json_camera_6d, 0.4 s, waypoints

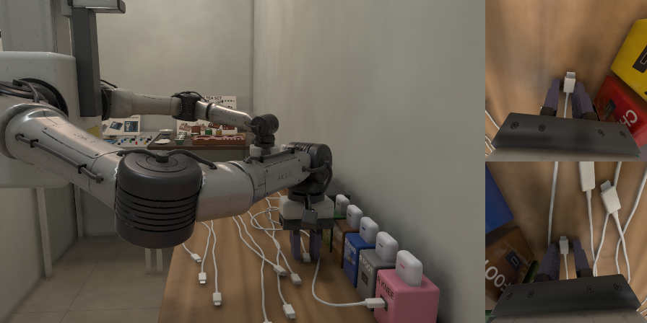R 120 172 739, 0 99 16, -100 1 -8, 25. L 73 46 1324, -1 97 26, 100 -1 9, 24. Base. Camera 333, 1 -98 -21
{"right": {"position": [0.120, 0.172, 0.739], "rotation": [0.078, 0.155, -0.985, -0.997, 0.015, -0.077], "gripper": 0.025}, "left": {"position": [0.073, 0.046, 1.324], "rotation": [-0.085, -0.257, 0.963, 0.996, -0.012, 0.085], "gripper": 0.024}, "base": [0.000, 0.000, 0.000]}

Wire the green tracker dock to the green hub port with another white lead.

{"right": {"position": [0.120, 0.173, 0.739], "rotation": [0.079, 0.156, -0.985, -0.997, 0.006, -0.079], "gripper": 0.000}, "left": {"position": [0.073, 0.050, 1.325], "rotation": [-0.086, -0.257, 0.963, 0.996, -0.012, 0.085], "gripper": 0.002}, "base": [0.000, 0.000, 0.000]}
